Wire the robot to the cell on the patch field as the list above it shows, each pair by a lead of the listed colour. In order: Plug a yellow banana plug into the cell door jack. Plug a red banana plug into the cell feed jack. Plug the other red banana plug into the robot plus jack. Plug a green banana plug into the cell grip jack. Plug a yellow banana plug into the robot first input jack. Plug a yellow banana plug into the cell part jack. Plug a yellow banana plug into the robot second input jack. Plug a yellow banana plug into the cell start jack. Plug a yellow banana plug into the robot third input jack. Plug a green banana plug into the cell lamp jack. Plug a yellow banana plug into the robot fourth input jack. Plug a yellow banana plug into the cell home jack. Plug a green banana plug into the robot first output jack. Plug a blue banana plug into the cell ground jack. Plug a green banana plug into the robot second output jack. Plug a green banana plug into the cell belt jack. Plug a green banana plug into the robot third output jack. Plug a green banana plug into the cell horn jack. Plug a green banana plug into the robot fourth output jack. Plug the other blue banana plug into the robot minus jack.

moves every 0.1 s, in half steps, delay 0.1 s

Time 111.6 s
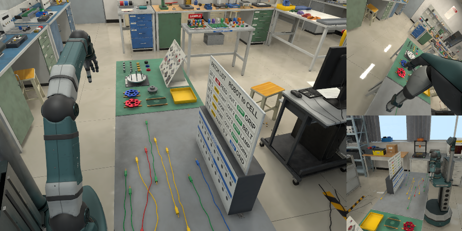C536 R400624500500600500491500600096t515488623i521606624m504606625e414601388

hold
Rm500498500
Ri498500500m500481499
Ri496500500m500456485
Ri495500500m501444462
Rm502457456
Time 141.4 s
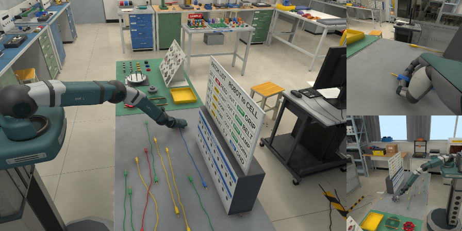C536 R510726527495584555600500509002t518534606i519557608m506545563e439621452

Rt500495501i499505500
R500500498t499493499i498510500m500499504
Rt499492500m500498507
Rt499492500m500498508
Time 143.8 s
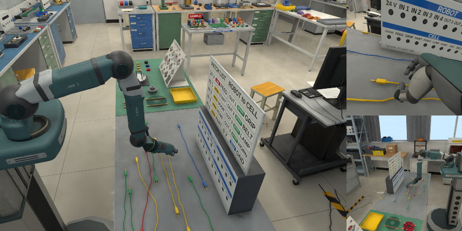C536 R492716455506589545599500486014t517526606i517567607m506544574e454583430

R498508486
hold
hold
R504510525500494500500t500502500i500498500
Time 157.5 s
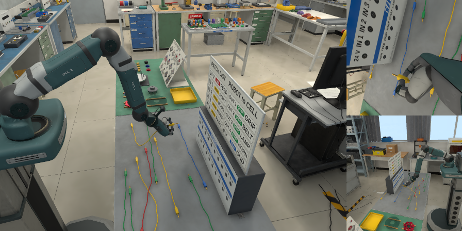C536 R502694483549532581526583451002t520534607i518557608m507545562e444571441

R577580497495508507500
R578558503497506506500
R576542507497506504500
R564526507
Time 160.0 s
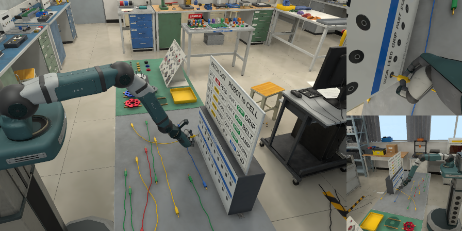C536 R528710485552533579527581448002t518534606i518557608m507545563e451595438

R508506503500500500500
R506506503
R506506503
R506500501497500508500
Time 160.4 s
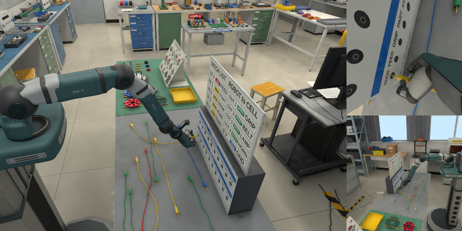C536 R530711486552533579527581448002t517534606i518557608m507545563e451597438

R504494501492500515500t502507497i502492496
R504490501489500521500t502508497i502491495
R506488501489502521500t502510496i502489494
R508488503491502519500t503511495i502488493
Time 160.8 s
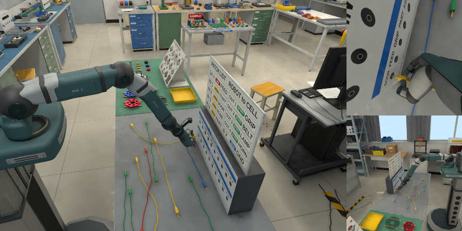C536 R529711485548544576517581443002t516534606i519557608m507545563e451595438

R508490503492502515500t503513494i502487492
R508494503495500509500t504514493i503486491
R508496503i500486491
hold
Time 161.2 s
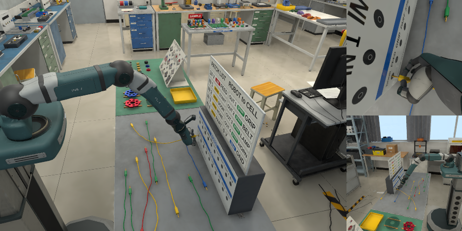C536 R530710485545550574510579440002t516534606i518557608m507545563e451594438

Ri503486491
R506498503
R502498502
R494498499
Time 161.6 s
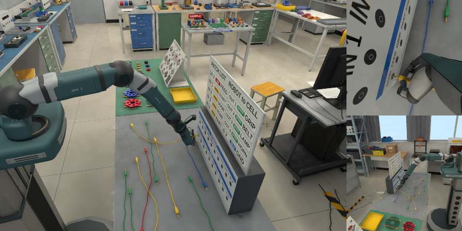C536 R529710485545550574510579440002t516534606i519557608m507545563e451594438

R488498498500498498500
R486500498503496492500t504513494i502487492
R490502497504496486500t503509496i501491495m500500499
R496504497507496483500t502507497i501494496
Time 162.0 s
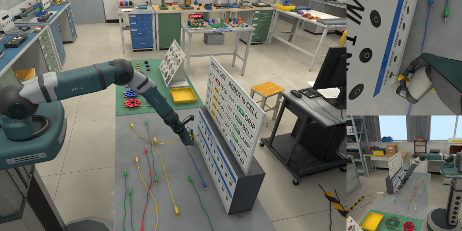C536 R527710485546546576516580442002t519534607i518557608m507545563e451592438

R500502498504496486500
R502500498503498492500
hold
hold
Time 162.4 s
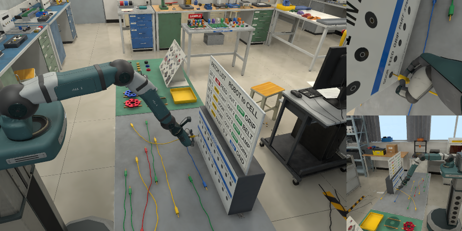C536 R528710485548542577522580444002t519534607i519557608m507545562e451593438

R500500500
R500502500501496496500
R500504500498490484500
R500504498499486478500
R500502498499488482500
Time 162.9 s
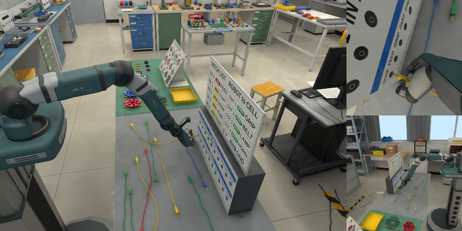C536 R528710485547539579530578444002t519534607i519557608m507545562e451594438

R502502500498492488500
R504506501
R506506503
R508506503
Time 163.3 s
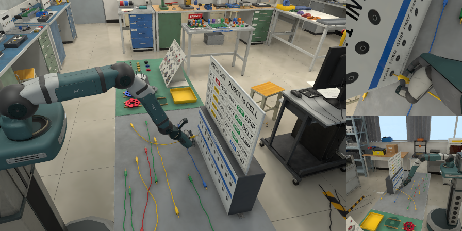C536 R528711485546536581538574445002t519534607i519557608m507545562e452597438

R505506505
R505506505
R505502505499500504500
R504496501494502511500
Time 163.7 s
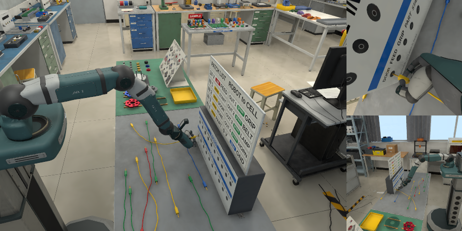C536 R530712486546536581538575445002t519534607i519557608m507545562e451598438

R504490499491502519500
R504488499489500523500i501493496
R502488500486500524500i501494497
R502488500489500521500t500508496i501492496
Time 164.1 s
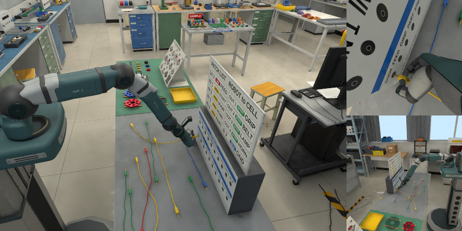C536 R530711486541547578528575440002t519534607i518557608m507545562e451595438

R502492500492500515500t501510495i502491495m500500501
Rt501511494i502490494
R502498500t501513493i502488493
Rt501512494i502489494
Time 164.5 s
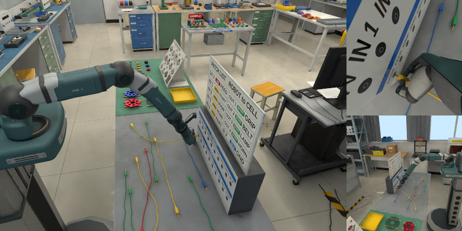C536 R530710486536554576521574437002t519534607i519557608m507545563e451594438

Rt500509495i500490494m500500499
Rt500510495i498488493
R502498502500500500500t502513493i502487492
R506498503499502504500t501509496i502491495
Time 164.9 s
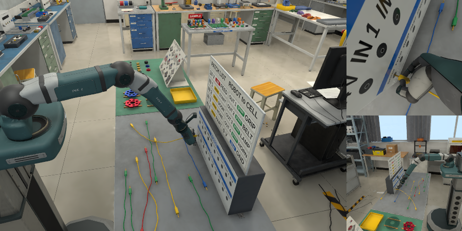C536 R530710486537554576521574437002t519534606i519557608m507545562e451594438

R513492506499504504500
R517490509499502504500t501510495i499488493
R515494506499502504500t502512494i502486492
R515494506t502513493i503485491m500500501
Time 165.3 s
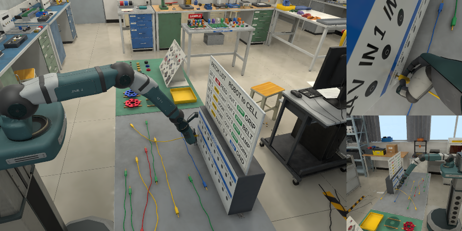C536 R532709486536556575517575436002t518535606i518558608m507545562e452596438

R516494504t503515491i504484489
R518494505500500498500t503516491i504483489
R518494505
R516496504
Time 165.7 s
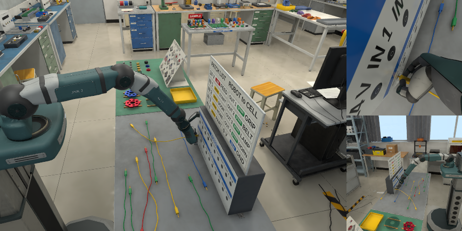C536 R533710486536556574516575435002t518535606i518558609m507545563e452597438

R513498506
R511498506
R509496507
R509494505
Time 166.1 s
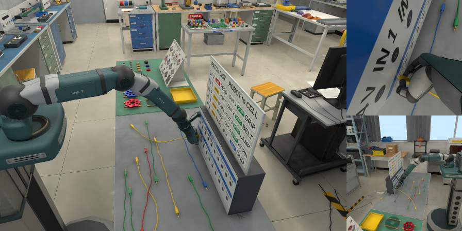C536 R534710487536556574516575436002t518535606i518558609m507545563e452598438

R510494503
R504494501
R498494500
hold
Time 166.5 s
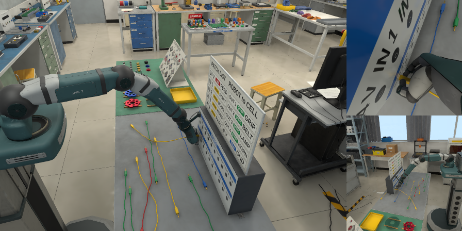C536 R534710486536556574516575436001t518535606i518558609m507545563e452597438

R498496500
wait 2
R504494501
R506490501500500498500
R508490503
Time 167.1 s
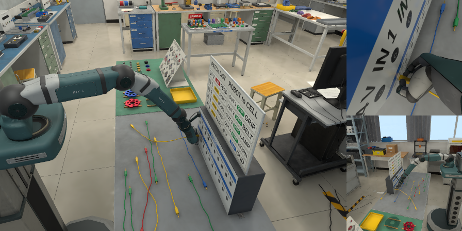C536 R534709486536556574517575436001t518536607i518558609m507545563e452597438

R507488505500498498500
R510488501
R512490500500500498500
R514492500
